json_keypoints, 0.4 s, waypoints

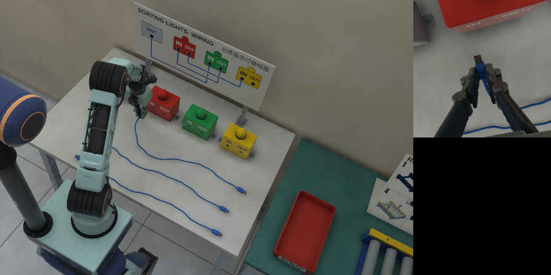R 542 146 81, 11 0 -99, 0 -100 0, 14. Base. Camera -347 -420 1468, 55 16 -82, 45 -88 13
{"arm": {"points": [529.2, 146.1, 200.1, 542.0, 162.7, 80.7, 542.2, 128.9, 80.9]}, "base": [0.0, 0.0, 0.000]}

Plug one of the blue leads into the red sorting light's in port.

{"arm": {"points": [556.7, 139.5, 182.6, 569.7, 149.1, 63.3, 569.6, 129.1, 63.4]}, "base": [-0.1, 0.0, 0.000]}
